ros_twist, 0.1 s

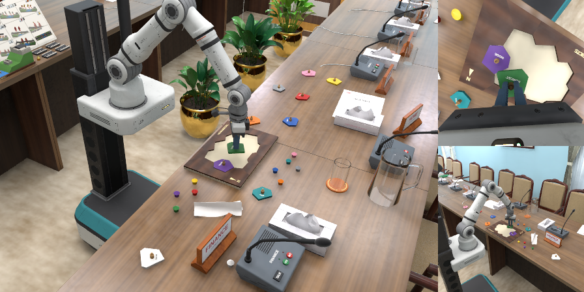R 579 70 94, 0 0 -100, -64 77 0, 12. Base. Camera 1315 -1108 1105, -46 66 -59, 81 59 3

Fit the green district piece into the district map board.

twist: {linear: {x: -0.053, y: 0.268, z: -0.001}, angular: {x: 0.04, y: 0.03, z: -0.19}}
gripper: {position: 0.000}
cmd_vel: {linear: {x: 0.000, y: 0.000}, angular: {z: 0.00}}
